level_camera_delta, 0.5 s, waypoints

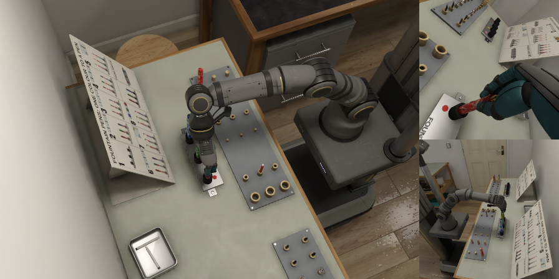R 36 1182 480, 0 100 0, 18 0 -98, 4, tips 12 31 104, 18 48 105, 3 46 105. Base. Camera 2148, 3 90 43, 100 -3 0

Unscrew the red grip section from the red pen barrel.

R500500501500500499514t500492500i500508500m500510500 B500500500
